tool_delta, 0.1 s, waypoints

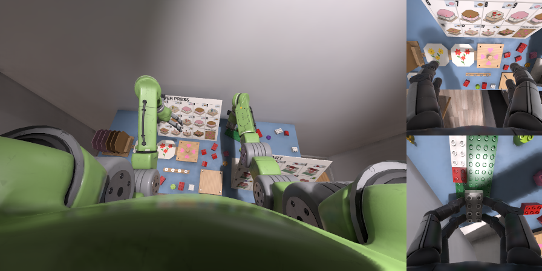R 193 811 447, 0 100 -1, -47 -1 -88, 27, tips 19 -21 146, 18 21 146, -18 20 146, -18 -22 146. L -185 599 329, 0 100 0, 99 0 -11, 126, tips 18 74 147, 18 -74 147, -18 -74 147, -18 74 147. Base. Camera 1671, 0 91 42, 100 0 0

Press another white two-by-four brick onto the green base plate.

R497465522501500498486t500509497i500487496m500488496r500511497 L500500500 B500500500
